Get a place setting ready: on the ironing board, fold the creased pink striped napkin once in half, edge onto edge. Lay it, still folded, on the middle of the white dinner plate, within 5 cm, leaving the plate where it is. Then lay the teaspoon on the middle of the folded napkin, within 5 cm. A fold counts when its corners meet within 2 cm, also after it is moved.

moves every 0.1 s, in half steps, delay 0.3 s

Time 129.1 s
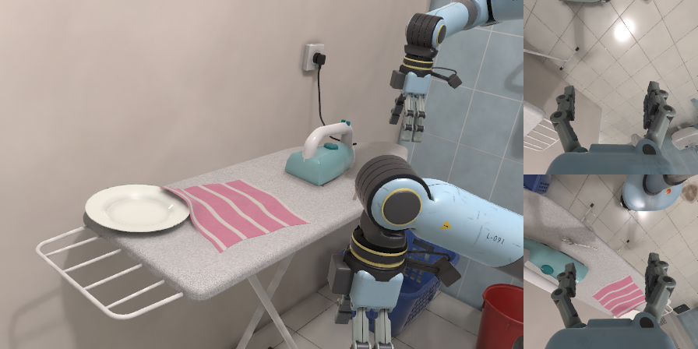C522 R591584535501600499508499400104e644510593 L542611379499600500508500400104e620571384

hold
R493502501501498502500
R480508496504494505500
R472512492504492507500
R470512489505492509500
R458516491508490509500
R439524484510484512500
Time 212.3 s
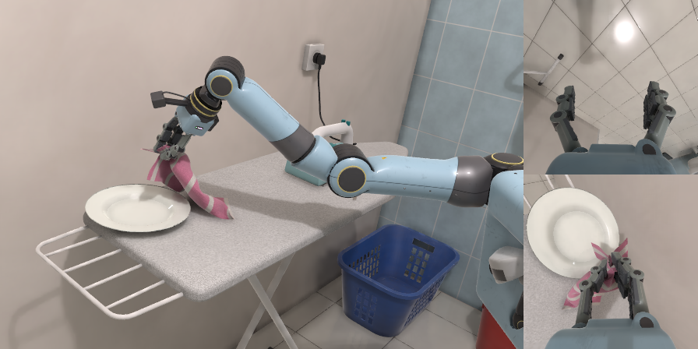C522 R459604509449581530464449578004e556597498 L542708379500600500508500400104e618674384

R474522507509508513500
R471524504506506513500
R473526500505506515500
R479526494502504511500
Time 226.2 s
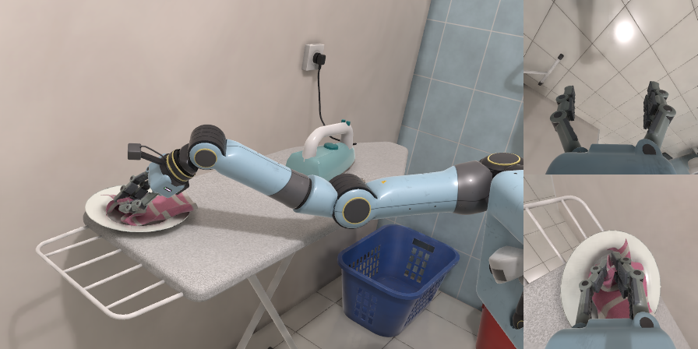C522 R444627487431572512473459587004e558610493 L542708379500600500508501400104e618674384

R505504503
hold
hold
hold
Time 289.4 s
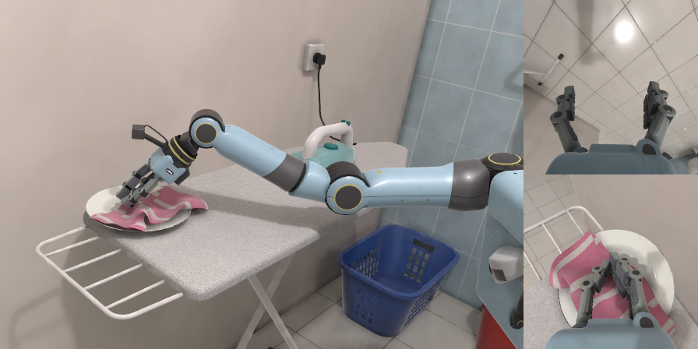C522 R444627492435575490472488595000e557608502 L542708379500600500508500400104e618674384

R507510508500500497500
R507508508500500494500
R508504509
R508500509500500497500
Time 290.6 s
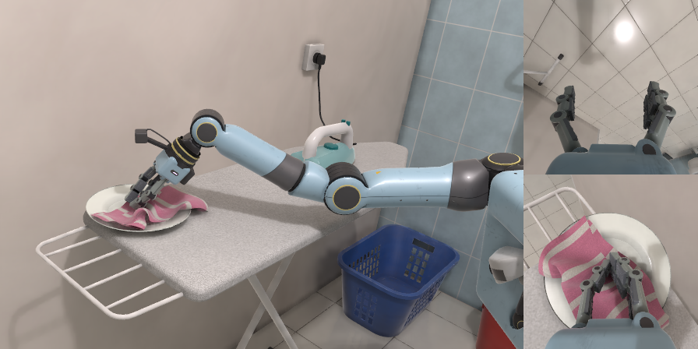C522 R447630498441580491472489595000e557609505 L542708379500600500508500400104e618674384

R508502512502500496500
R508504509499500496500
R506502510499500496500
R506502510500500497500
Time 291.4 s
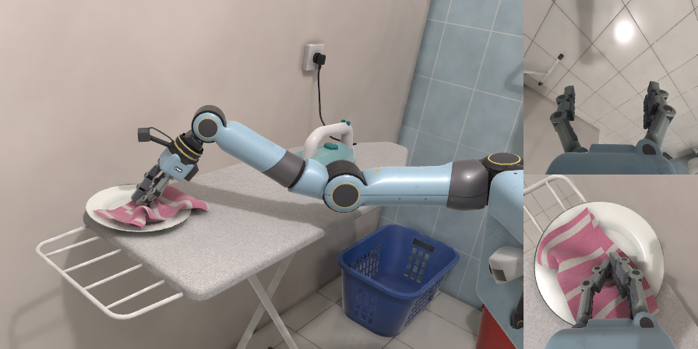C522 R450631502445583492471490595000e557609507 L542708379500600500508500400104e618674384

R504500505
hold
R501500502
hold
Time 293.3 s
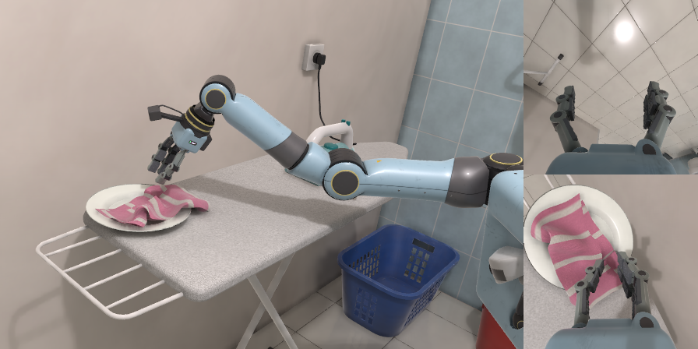C522 R458618514453588510459468586028e556602509 L542708379500600500508500400104e618674384

R518496532535486488504
R518494532536488490500
R519494531536488490504
R516494531535488488500
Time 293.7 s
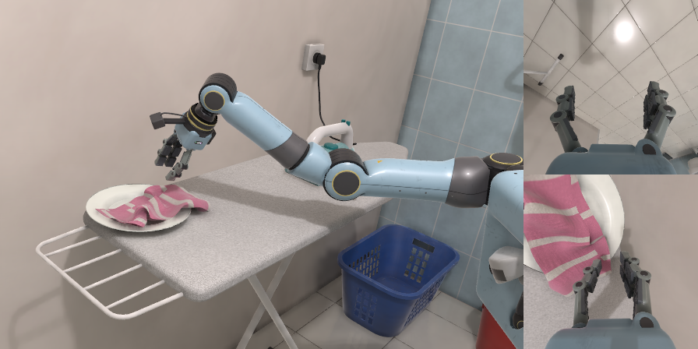C522 R461617521458587527448453572036e556602507 L542708379500600500508500400104e618674384

R515494529532488488500
R511496519522492492500
hold
hold
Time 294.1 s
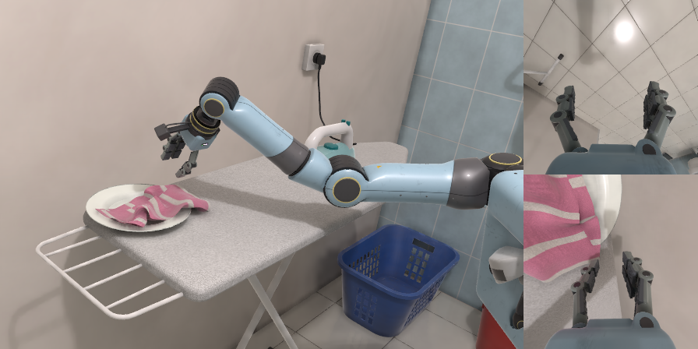C522 R464616527461582543439442555040e556605505 L542708379500600500508500400104e618674384

hold
E500493
E500477
E500462
E500459
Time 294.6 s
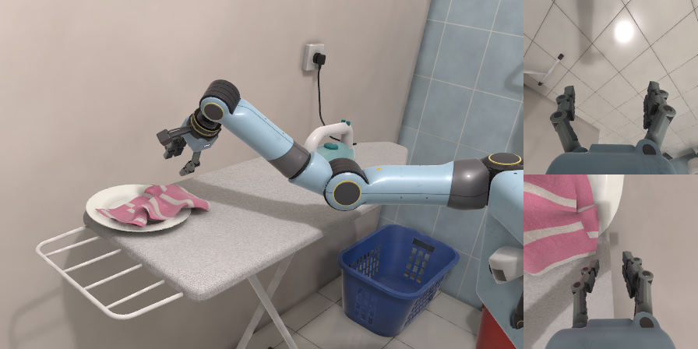C522 R464616527462581545438442553040e556606505 L542708379500600500508500400104e618674384

hold
hold
hold
hold
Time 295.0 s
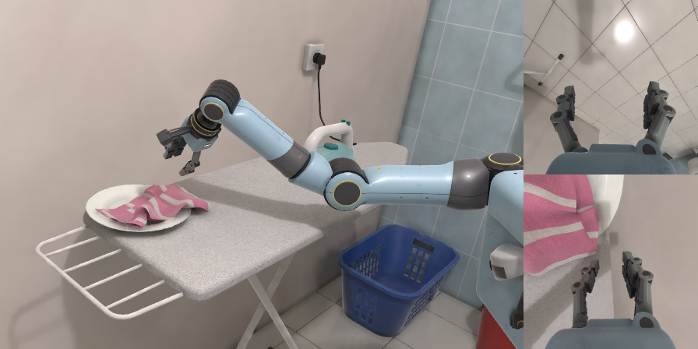C522 R464616527462581545438442553040e556606505 L542708379500600500508500400104e618674384

hold
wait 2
R500506516
R502514530499500498500
R503524537497500497500
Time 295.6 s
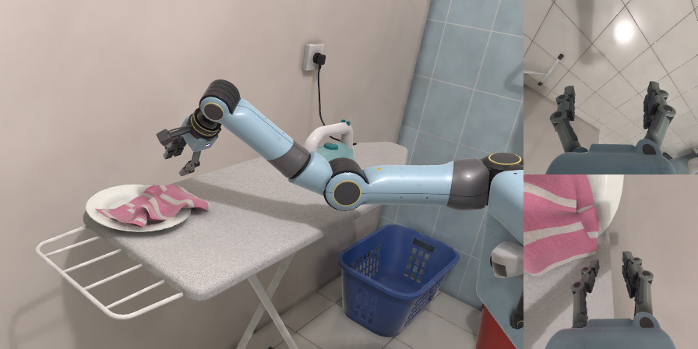C522 R464616527462581545438442553040e556606505 L542708379500600500508500400104e618674384

R502528530496500495500
R500530518
R499528508497500497500
R501520502
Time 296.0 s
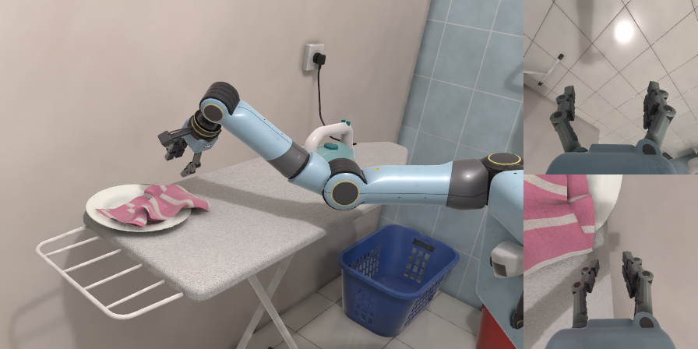C522 R465621534464583543437444554040e557608509 L542708379500600500508500400104e618674384

hold
hold
R500498500
hold
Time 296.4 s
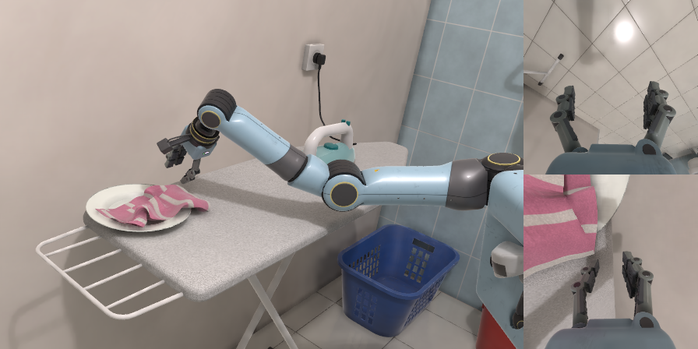C522 R465625534465583542437445555040e557610510 L542708379500600500508500400104e618674384

hold
R503500497
R505502496
R505504493
R505504493
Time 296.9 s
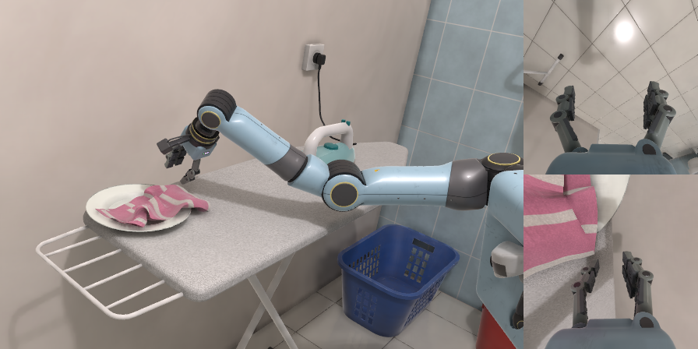C522 R464624534465583542437445555040e557609510 L542708379500600500508500400104e618674384

R505504493
R500504494
R498504494
R496504493
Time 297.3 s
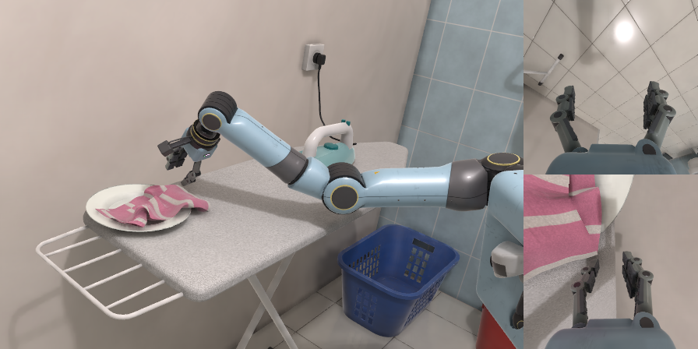C522 R465625533465583542437445555040e557612509 L542708379500600500508500400104e618674384

R496504493500500503500
R496504493
R498504494
R498504494
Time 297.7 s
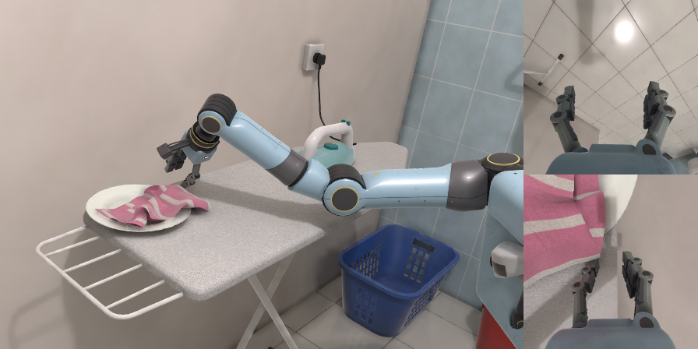C522 R465627532465583542437445555040e557611508 L542708379500600500508500400104e618674384

R498504494
R497506497
R497508497
R499508498
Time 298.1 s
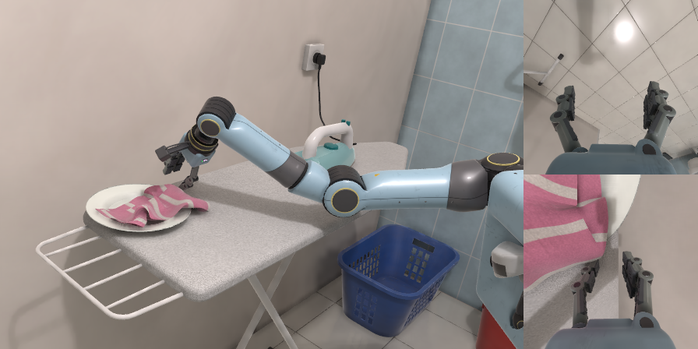C522 R464628531464583542437445555040e557612507 L542708379500600500508500400104e618674384

R499508498
R500508500
R502510499
R502510499
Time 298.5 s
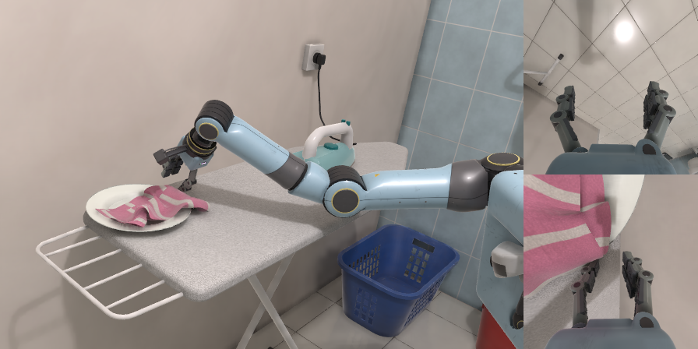C522 R463629530464583542437445555040e557612507 L542708379500600500508500400104e618674384

R500498500
hold
hold
hold
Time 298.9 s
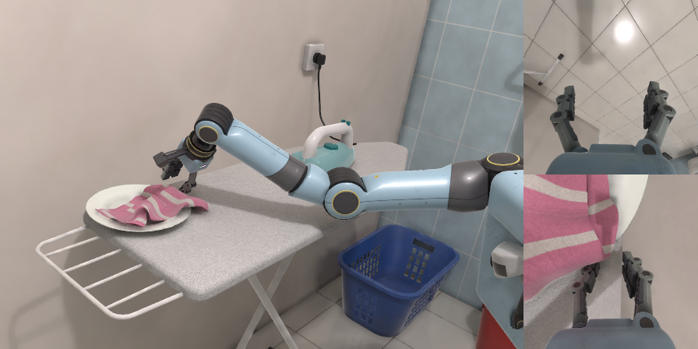C522 R463631530464583542437445555040e558613507 L542708379500600500508501400104e618674384

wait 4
R501502502
R503502503502500499500
R504502507500498497500
R505502509
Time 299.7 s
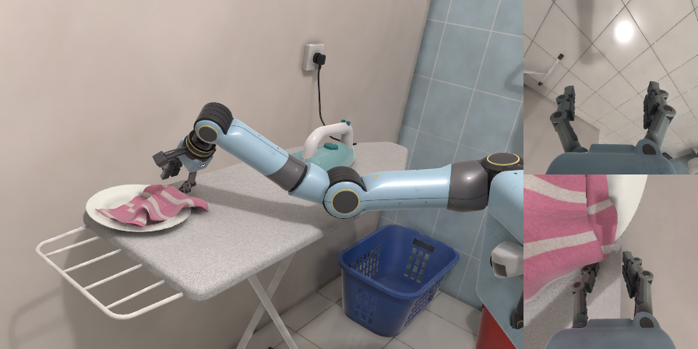C522 R463630530464583542437445555040e558612507 L542708379500600500508500400104e618674384

R505500509499500498500
R505500506
R505500506499500498500
R507500508499500498500
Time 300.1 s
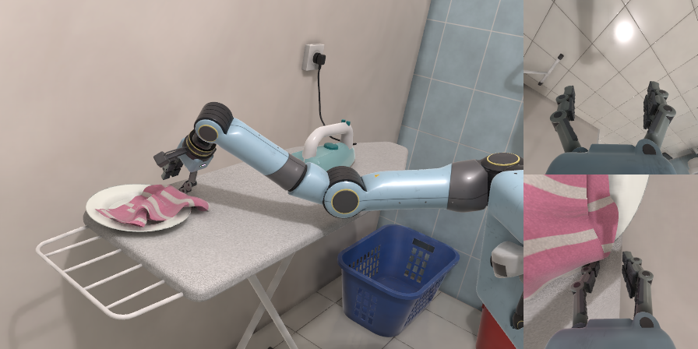C522 R464631531465584542436446554040e558613508 L542708379500600500508500400104e618674384

R505500509499500496500
R504500507
R504500507499500498500
R507500508499500498500
